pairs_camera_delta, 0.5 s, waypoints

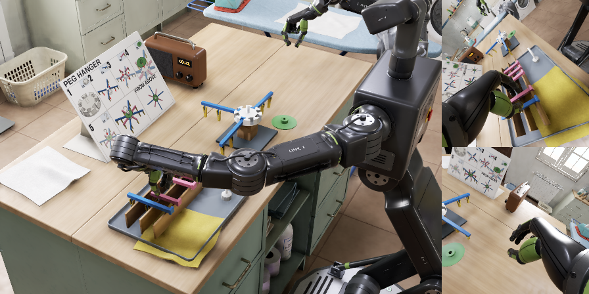R 263 -380 2078, -13 91 40, -92 -26 29, 15, tips 15 31 125, 24 62 125, 6 62 125, -10 41 66, -21 39 59. L -163 111 1552, 1 79 61, -48 54 -69, 20, tips 15 -30 124, 24 -64 126, 7 -64 125, -10 -40 66, -21 -39 60. Base. Camera 1162, 0 -80 -60

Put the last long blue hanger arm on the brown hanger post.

R: position x=+0 y=+0 z=+0 grip=+1 thumb thumb_x=+0 thumb_y=+0 thumb_z=+0 index index_x=+0 index_y=+0 index_z=+0 middle middle_x=+0 middle_y=+0 middle_z=+0 ring ring_x=+0 ring_y=+0 ring_z=+0 little little_x=+0 little_y=+0 little_z=+0 | L: position x=-1 y=+38 z=+28 rotation rx=-0.7 ry=-0.1 rz=+0.5 grip=+1 thumb thumb_x=-1 thumb_y=+0 thumb_z=+0 middle middle_x=+1 middle_y=-1 middle_z=+0 ring ring_x=+0 ring_y=+0 ring_z=+0 little little_x=+0 little_y=-1 little_z=+0 | base forward=+0 left=+0 turn_left=+0.0
